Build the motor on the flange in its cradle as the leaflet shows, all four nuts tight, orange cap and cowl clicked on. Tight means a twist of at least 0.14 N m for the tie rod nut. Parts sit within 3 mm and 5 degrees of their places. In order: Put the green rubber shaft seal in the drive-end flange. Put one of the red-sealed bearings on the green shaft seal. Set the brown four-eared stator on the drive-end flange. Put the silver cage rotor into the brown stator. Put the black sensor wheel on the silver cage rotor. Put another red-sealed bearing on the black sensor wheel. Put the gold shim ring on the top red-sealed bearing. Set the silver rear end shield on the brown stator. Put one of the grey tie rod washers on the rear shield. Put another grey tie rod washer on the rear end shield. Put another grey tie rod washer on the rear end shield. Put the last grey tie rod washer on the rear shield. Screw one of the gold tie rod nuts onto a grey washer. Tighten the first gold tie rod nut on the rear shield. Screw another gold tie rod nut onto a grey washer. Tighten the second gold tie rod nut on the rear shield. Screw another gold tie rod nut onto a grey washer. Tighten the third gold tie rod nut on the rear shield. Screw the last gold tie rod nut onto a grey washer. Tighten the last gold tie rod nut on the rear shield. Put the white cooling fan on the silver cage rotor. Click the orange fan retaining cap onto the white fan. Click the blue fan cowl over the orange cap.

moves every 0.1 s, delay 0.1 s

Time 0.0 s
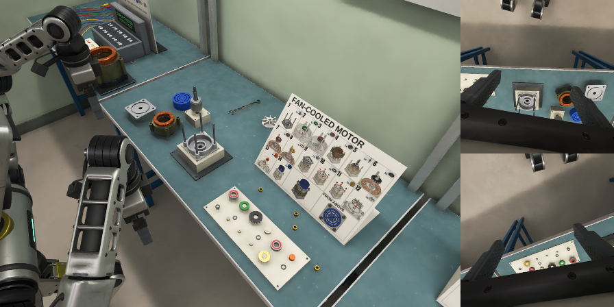C547 R448649335500600500453500588110e440627272 L408626411500600500453500588110e345606413

hold
R500498500 L500498500
R500493500e500493500 L500493500e500493500
R500485500e500485500 L500486500e500484500
R500479500e500479500 L500479500e500479500
R500474500e499477501 L500474500e502478498
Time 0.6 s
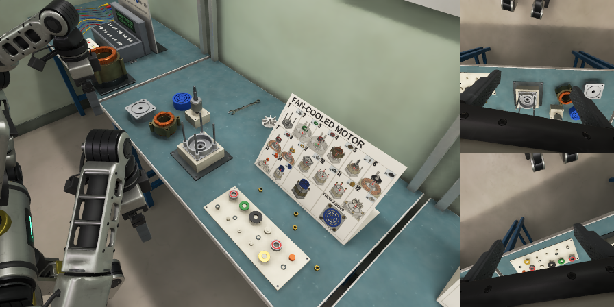C547 R448643335500600500453500588110e440622272 L408620411500600500453500588110e345600413

R500475500e499477502 L500475500e502478497
R499478500e500479501 L500478500e501479498
R500480500e500480500 L500480500e500479500
R500480500e500479500 L500480500e500479501
R500479500e500479500 L500479500e500478499
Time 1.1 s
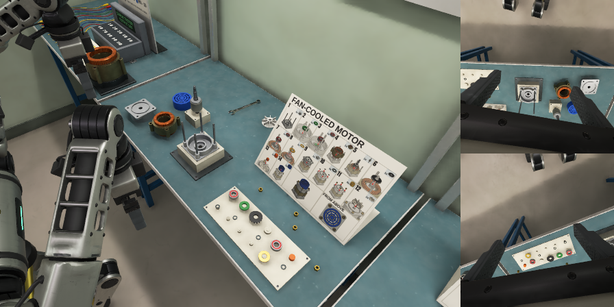C547 R448631335500600500453500588110e440610272 L408608411500600500453500588110e346589412

R500478500e500479500 L500478500e500478498
R500479500e500479500 L500479500e500479499
R500480500e500479500 L500480500e500480500
R500480500e500480500 L500480500e500480501
R500483500e501481499 L500483500e499481505
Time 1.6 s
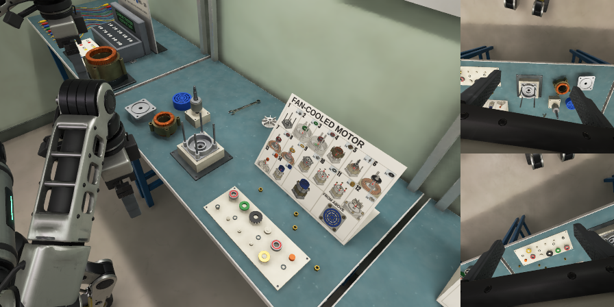C547 R448619335500600500453500588110e440599272 L408597411500600500453500588110e346578412

R500490500e502485497 L500490500e497484505
hold
hold
hold
hold
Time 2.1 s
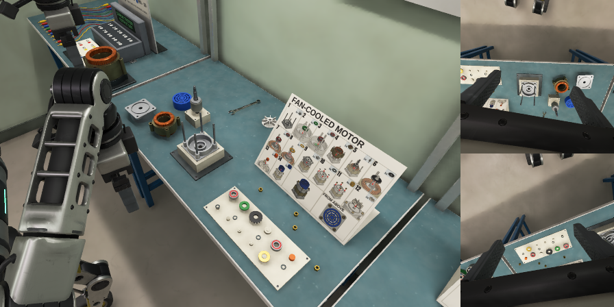C547 R448617335500600500453500588110e440595272 L408594411500600500453500588110e345574413

hold
B505500502
B516500507
B530500514
B543501520
B552501524
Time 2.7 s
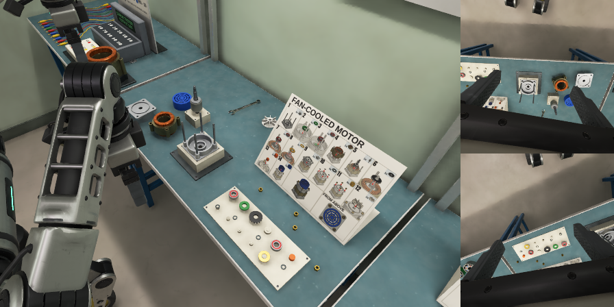C547 R455616342500600500450500587110e452595281 L413594416500600500451500587110e352574419

B559501527
L500500501 B562502528
R501500501 B563502529
B560502528
B554501525
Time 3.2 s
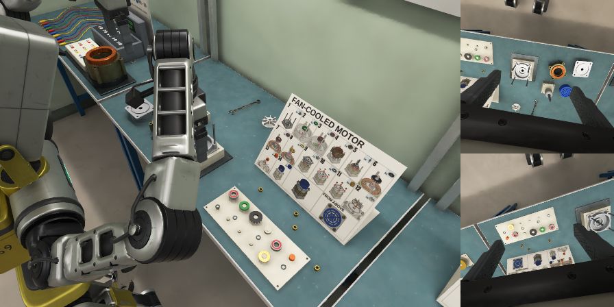C547 R481617370500600500442500581110e485595309 L432594440500600500442500581110e370574436

B546501521
B535501516
B522500510
L498499498 B509500504
R498499497
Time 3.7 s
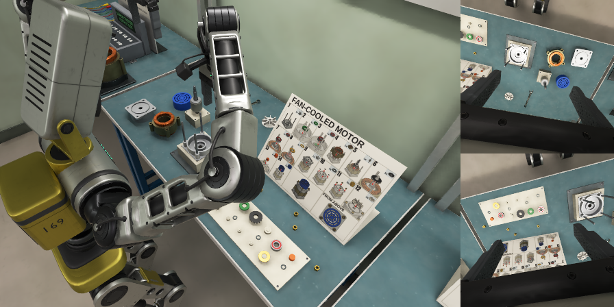C547 R495617389500600500437500578110e500595325 L442594455500600500437500578110e379574445

hold
hold
hold
hold
hold
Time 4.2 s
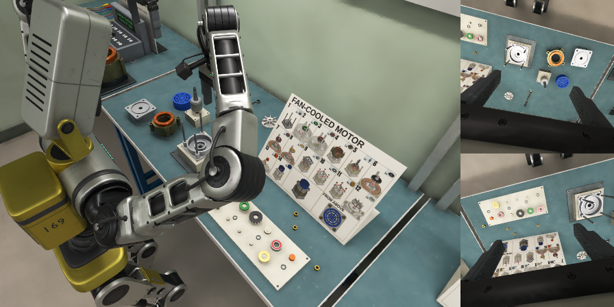C547 R495617388500600500437500578110e500595324 L442594454500600500437500578110e379574445

R501509500500502500500e499500495 L499509503500499500500e495503508
R504521500500505500500e499500489 L498521506500498500500e490508518
R506534500500509500500e499501484 L496534511500496500500e485514529
R508544499500512500460e503506485 L495544514500494500500e484521536
R510551498500514500460e508514487 L494551516500494500500e485527540
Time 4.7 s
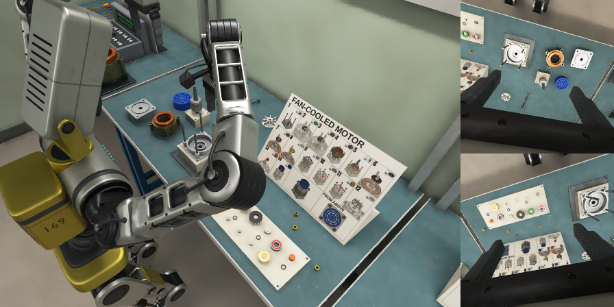C547 R497627388500600500445500583110e500596319 L440605457500600500434500575110e373579456

R510555499500515500460e511518489 L495553516500494500500e487531539
R510556499500515500472e511518492 L495554516500493500500
R510555498500515500500e510518494 L494554517500493500500
R510555498500515500500e510519495 L494554517500494500500
R510556499501515500500e510519497 L494555516500494500500e490530523
